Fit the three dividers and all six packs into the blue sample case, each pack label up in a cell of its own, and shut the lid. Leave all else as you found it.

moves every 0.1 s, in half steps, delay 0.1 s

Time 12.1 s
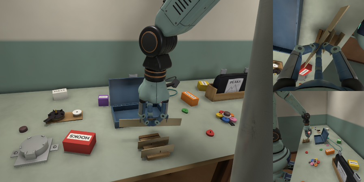C527 R517581353501600500504500400000t500492646i505503645m495503645e562458309

R496498514500536500500
R496500514500536500500
R496500514502536501500
R496500514502538501500
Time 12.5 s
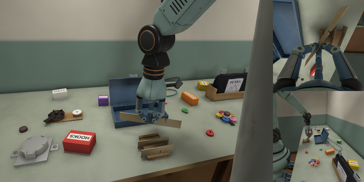C527 R516580356501600500477500403000t500492646i505503645m495503645e560458310

R496500514500536500500
R496500514500536500500
R496498514500536500500
R496498514500536500500
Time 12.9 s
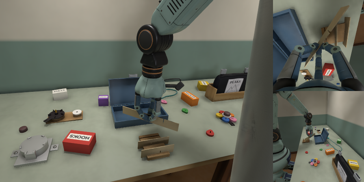C527 R516580359501600500450500413000t500492646i505503645m495503645e559459312

R496500515499536502500
R496500515501536502500
R496500514502536501500
R497500512500536500500
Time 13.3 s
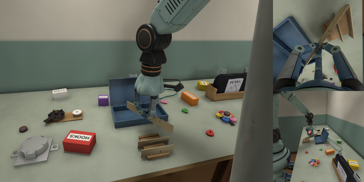C527 R515580362500600500428500430000t500492646i505503645m495503645e558460314

R496500514500536500500
R496500514500536500500
R496500514500538500500
R496498514500538500500
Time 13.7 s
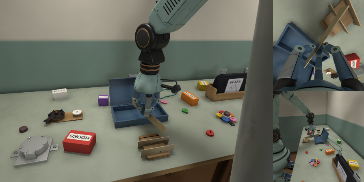C527 R514580365500600500412500452000t500492646i505503645m495503645e557460315

R496498514500536500500
R496500514500536500500
R496500514501536502500
R496500514501536502500
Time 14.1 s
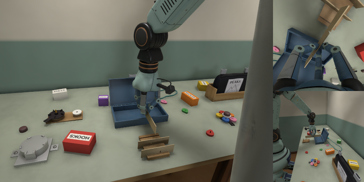C527 R513580368500600500402500479000t500492646i505503645m495503645e556461317

R496500514500536500500
R496500514500536500500
R496500514500536500500
R496500514500538500500
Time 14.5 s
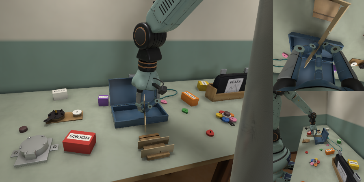C527 R512580371499600501400499506000t500492646i505503645m495503645e555462318

R496500514500536500500
R496500514499536502500
R496498514501536502500
R496498514502536501500
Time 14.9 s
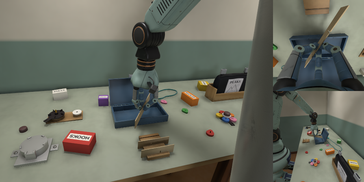C527 R511580374499600501407499537000t500492646i505503645m495503645e554463321

R496500514500536500500
R496500515500536500500
R496500515499536502500
R497502512499536502500
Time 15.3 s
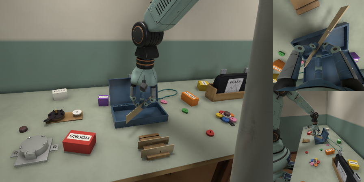C527 R510580377499600501419498558000t500492646i505503645m495503645e553463322

R495502511500536500500
R494502513500536500500
R496504514500536500500
R496506514501536502500
